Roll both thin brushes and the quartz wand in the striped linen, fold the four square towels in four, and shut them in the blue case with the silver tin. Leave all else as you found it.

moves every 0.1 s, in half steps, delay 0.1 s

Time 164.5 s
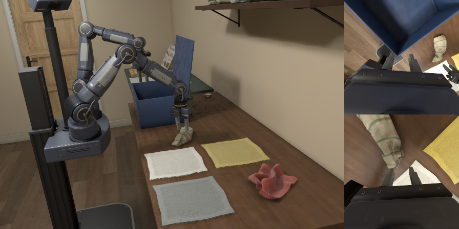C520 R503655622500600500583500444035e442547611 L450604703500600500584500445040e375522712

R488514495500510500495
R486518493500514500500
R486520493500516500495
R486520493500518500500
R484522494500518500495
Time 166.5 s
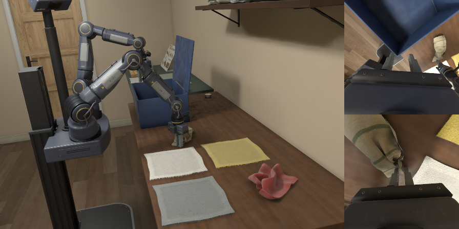C520 R497676620500600500567500426014e448556616 L450604704500600500584500445040e375522712

hold
R498500499500500500495
hold
R498500499500500500497
hold
R498500500498500500505
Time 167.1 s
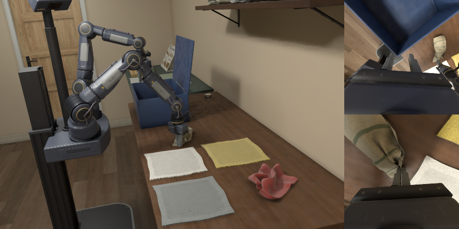C520 R497676620500600501567500426002e448556616 L450604704500600500584500445040e375522712

hold
R500500498500500500497
R500500498
R498500499500500500497
hold
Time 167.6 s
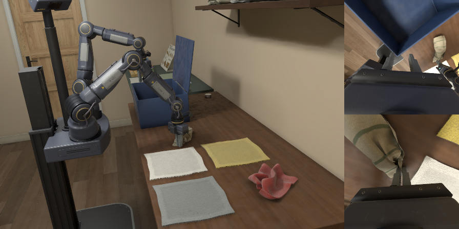C520 R497676620500600500567500425004e448556616 L450604703500600500584500445040e375522712

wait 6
R500500500
hold
hold
hold
hold
hold
R500496498
R500490498
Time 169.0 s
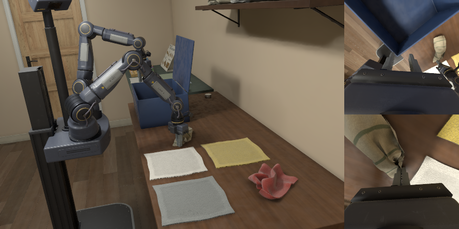C520 R497676620500600500567500426001e448556616 L450604703500600500584500445040e375522711

R500484500
R498480500
R498474500
R498470500
R499468502
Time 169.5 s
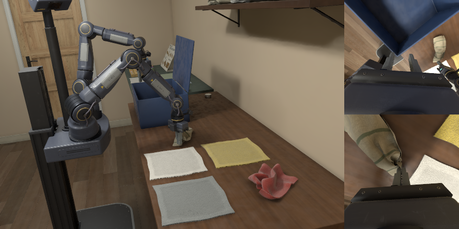C520 R497672620500600500567500426001e447554616 L450604703500600500584500445040e375522712

R497470505
R497470505
R495472505
R495474505
R497476505
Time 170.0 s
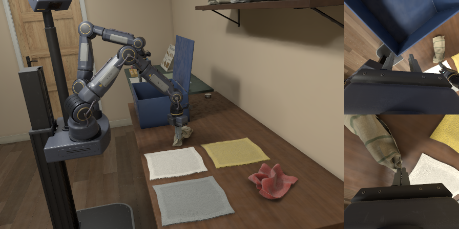C520 R497664621500600500567500426001e443549615 L450604703500600500584500445040e375522712

R496484501
R496488501
R498492500
hold
hold
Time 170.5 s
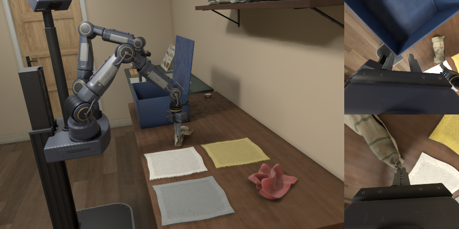C520 R497660622500600500567500425001e441547615 L450604703500600500584500445040e375522712

R498500499501500498500
hold
R498498500
hold
hold
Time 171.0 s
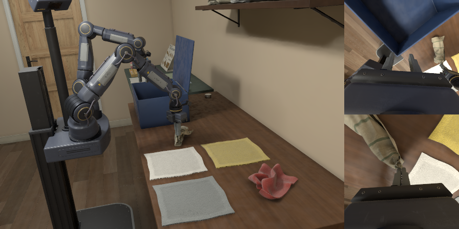C520 R497660622501600500567500425001e441546615 L450604703500600500584500445040e375522712

hold
hold
hold
hold
hold
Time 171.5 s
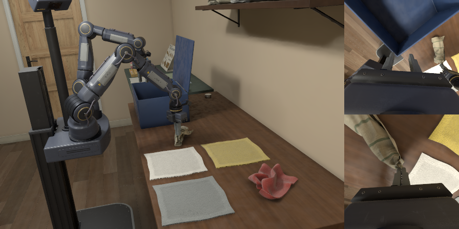C520 R497660622501600500567500425001e441546615 L450604703500600500584500445040e375522712

hold
hold
hold
hold
hold
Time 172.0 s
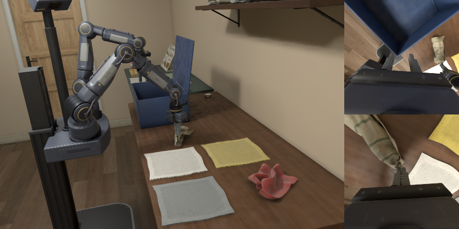C520 R497660622501600500567500425001e441546615 L450604703500600500584500445040e375522712

hold
hold
hold
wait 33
L508504490500498500500
L518508481500496500503
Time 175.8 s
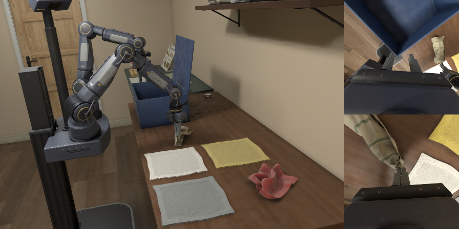C520 R497660622501600500567500425001e441546615 L450604703500600500584500446040e375522712

L531514469500492500500
L544520462500488500495
L556526451500486500500
L564530443500484500490
L567532440500484498500
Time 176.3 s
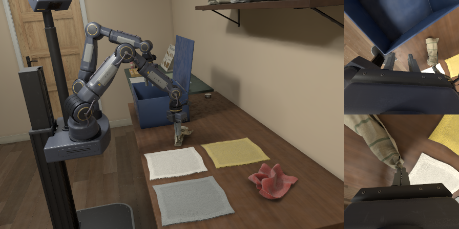C520 R497660622501600500567500425001e441546615 L462609694500600500589500454033e387524706

L571534439500484498500
L570534441500484498500
L570538443500484500495
L570546458500488500500
L571558470500490498500
